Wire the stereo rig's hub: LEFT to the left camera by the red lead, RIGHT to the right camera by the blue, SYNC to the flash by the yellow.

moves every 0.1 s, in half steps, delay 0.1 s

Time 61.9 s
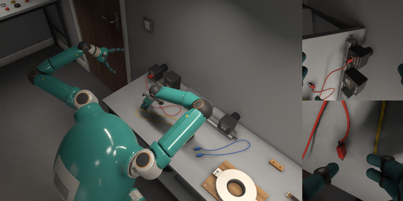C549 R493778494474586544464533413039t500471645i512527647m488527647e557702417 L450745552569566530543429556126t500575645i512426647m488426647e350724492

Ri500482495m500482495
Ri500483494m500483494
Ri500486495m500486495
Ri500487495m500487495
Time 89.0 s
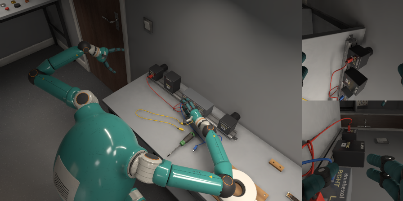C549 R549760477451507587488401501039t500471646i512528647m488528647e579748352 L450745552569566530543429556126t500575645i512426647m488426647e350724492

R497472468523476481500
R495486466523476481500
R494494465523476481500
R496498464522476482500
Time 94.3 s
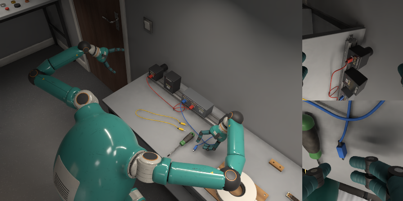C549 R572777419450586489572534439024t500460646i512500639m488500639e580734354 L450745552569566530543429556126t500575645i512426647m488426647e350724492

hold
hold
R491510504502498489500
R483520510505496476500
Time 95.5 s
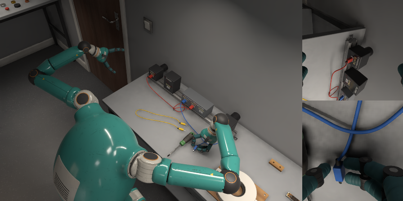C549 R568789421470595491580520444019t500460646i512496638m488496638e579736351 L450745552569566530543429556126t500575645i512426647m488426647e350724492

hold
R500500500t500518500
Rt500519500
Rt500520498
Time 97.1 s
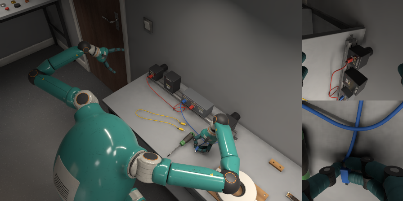C549 R568788421469595492580521444004t500478646i512498639m488500639e579735351 L450745552569566530543429556126t500575645i512426647m488426647e350724492

R503452500500516500500i500495497m500489494
R504434502501530502500i500493495m500487493
R507430503501536504500i500489493m500486492
R508436501501538504500i500486491m500486491
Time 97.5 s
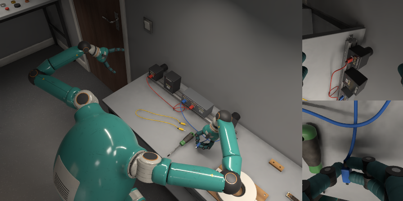C549 R569776421468595498568522430004t500479646i512500639m488501640e579730349 L450745552569566530543429556126t500575645i512426647m488426647e350724492

R510450503500538507500m500485490
R510464503500538507500
R508478504500538507500e493482480
R510484503500538507500
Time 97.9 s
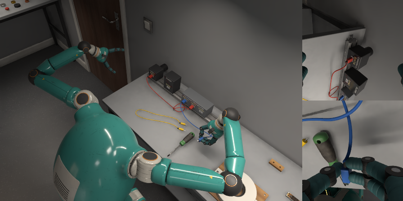C549 R570767422464593508544525414004t500479646i512499638m488501639e577726345 L450745552569566530543429556126t500575645i512426647m488426647e350724492

R511490505499536508500
R511496505498536511500
R511498505498536511500
R511498502498536511500
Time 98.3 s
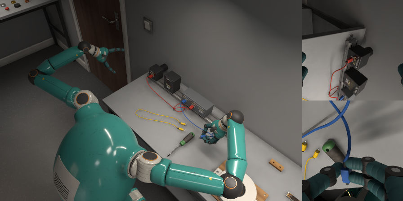C549 R573766423460590517517526405004t500479646i512499638m488501639e576725342 L450745552569566530543429556126t500575645i512426647m488426647e350724492

R511498502499536513500
R510500503499536513500
R511502505499534513500
R511502505498536514500
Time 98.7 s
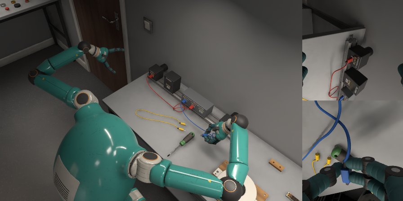C549 R575766424458586527488525404004t500479646i512499638m488501639e575724339 L450745552569566530543429556126t500575645i512426647m488426647e350724492

R511502505496534515500
R510502503497534517500
R511502502497534517500
R511500502497534517500
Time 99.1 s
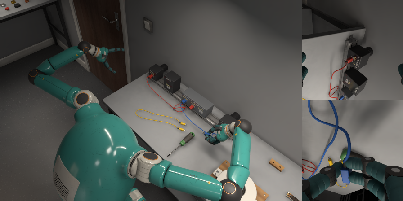C549 R577766425456582536461519410004t500479646i512499638m488501639e574724336 L450745552569566530543429556126t500575645i512426647m488426647e350724492

R511500505497532520500
R511502505497532520500
R511504505497532520500
R510502503497530520500
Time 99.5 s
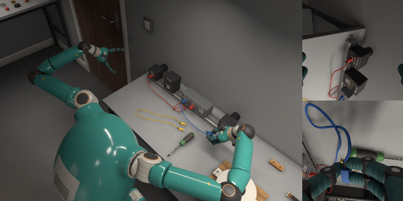C549 R579766427454576545438509422004t500479646i512499638m488501639e573724333 L450745552569566530543429556126t500575645i512426647m488426647e350724492

R510502503496530522500
R512502503495530524500
R512502503495530524500
R511502505498530524500
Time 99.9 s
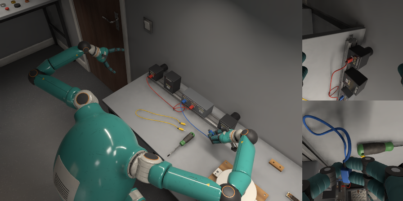C549 R582766428452570553422494438004t500479646i512499638m488501639e572724332 L450745552569566530543429556126t500575645i512426647m488426647e350724492

R510502503498528524500
R510502503496528525500
R511502505494528526500
R511504505495526528500
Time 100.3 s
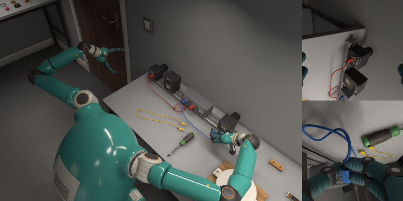C549 R584766429452563561413476456004t500479646i512499638m488501639e571724330 L450745552569566530543429556126t500575645i512426647m488426647e350724492

R510504503495524528500
R510504503495526528500
R511502505495526528500
R511502505495524528500e499498498
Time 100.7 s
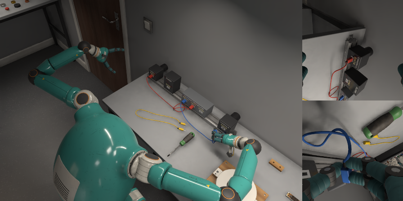C549 R586767430452555568414457474004t500479646i512499638m488501639e571725330 L450745552569566530543429556126t500575645i512426647m488426647e350724492

R511502505497522530500e499500498
R511502505497522530500e500502500
R510504503496522532500
R510500503496520532500
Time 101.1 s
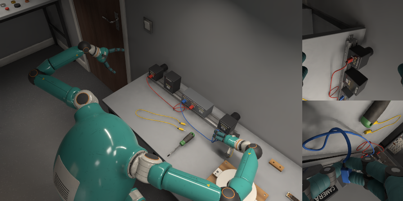C549 R588767431452546575423437490004t500479646i512499638m488501639e571725330 L450745552569566530543429556126t500575645i512426647m488426647e350724492

R510504503496520532500
R509504506496518532500
R511504505496518532500
R510506503496518532500
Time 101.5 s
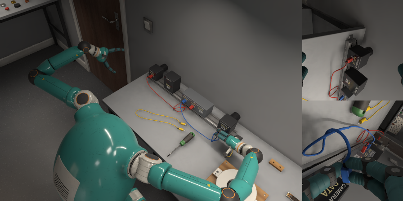C549 R590768432453537580440420502004t500479646i512499638m488501639e571727330 L450745552569566530543429556126t500575645i512426647m488426647e350724492

R508506504497516534500
R508506504496516535500
R508510504496516535500
R508512504497514534500
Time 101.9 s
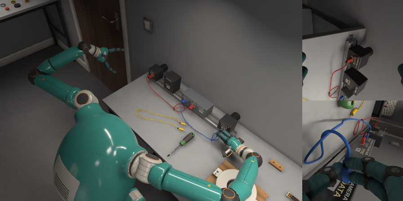C549 R592769433455528585464407511004t500479646i512499638m488501639e572730330 L450745552569566530543429556126t500575645i512426647m488426647e350724492

R507516503497512534500
R506518501497512534500
R503512500498508521500
hold
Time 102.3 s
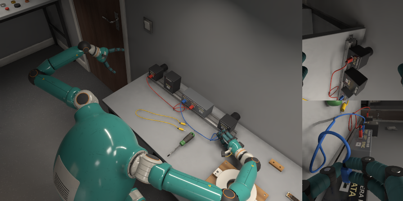C549 R594772433456519588486402515004t500479646i512499638m488501639e572733331 L450745552569566530543429556126t500575645i512426647m488426647e350724492

hold
R501506519497504500500
R505510534496508498500
R507508530496506498500
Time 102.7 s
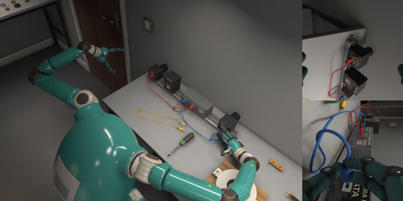C549 R594773437459521589486402517004t500479646i512499638m488501639e573734332 L450745552569566530543429556126t500575645i512426647m488426647e350724492

R510502517
hold
hold
hold
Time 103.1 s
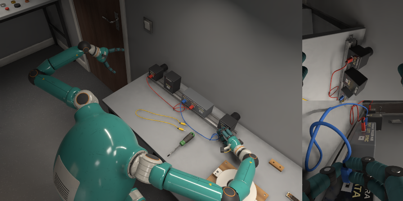C549 R595774439460522589486403518004t500479646i512499638m488501639e574735334 L450745552569566530543429556126t500575645i512426647m488426647e350724492

R506502501503500500500
R508502501504498502500
R507502503
R506500505
R511500509
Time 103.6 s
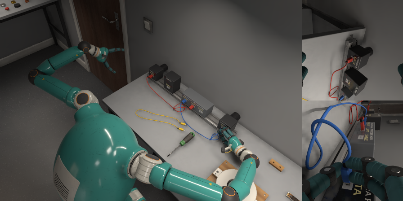C549 R596774440459520589487402516004t500479646i512499638m488501639e574736335 L450745552569566530543429556126t500575645i512426647m488426647e350724492

R518500512
R525498514i500496499m500493498
R529498516i500494498m500489496
R524498512i500491498
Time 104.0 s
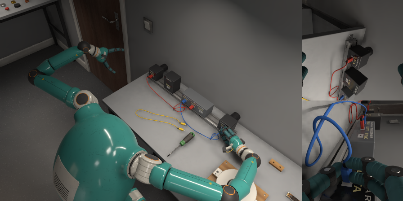C549 R598774441457520588487402516004t500479646i512499638m488502639e576738338 L449745551569566530543429556126t500575645i512426647m488426647e350724492

Ri500489496
Rm500487494
Ri500488495m500487493
R520500510
R509500506
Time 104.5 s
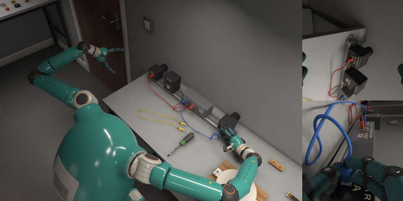C549 R598773441457520588488402516004t500479646i512499639m488501640e576738338 L449745551569565530543429556126t500575645i512426647m488426647e350724492

R497502500
R494502499
Ri500495496m500491495
Ri500493495m500487493
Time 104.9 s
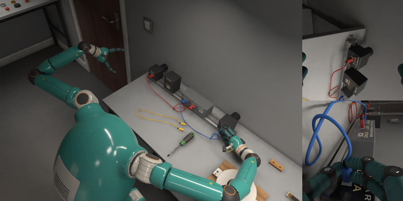C549 R598774441459520589487402516004t500479646i512499640m488501640e575737336 L450745552569566530543429556126t500575645i512426647m488426647e350724492

Ri500491493m500485491
Rt500501499i500516506m500510504
R497502500t500491499i500532508m500527507
R499502498t500490499i500537508m500533508
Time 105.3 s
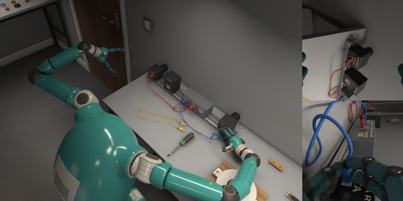C549 R598774441459520589487402516008t500479646i512505641m488504641e575737336 L450745552569566530543429556126t500575645i512426647m488426647e350724492

R503500493t500490499i500524504m500527504
R507500485t500497500i500506501m500509501
R511496475i500496499m500499499
R513488463500498497500i500494499m500495499
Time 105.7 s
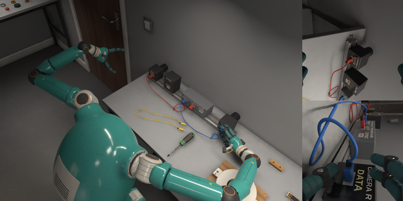C549 R598774438459520589487402516045t500470645i512533647m488532647e574736335 L450745552569566530543429556126t500575645i512426647m488426647e350724492

R502468454499494486500t500501500
R487448448497490472500m500498500
R473434446497488465500
R466428443496488464500
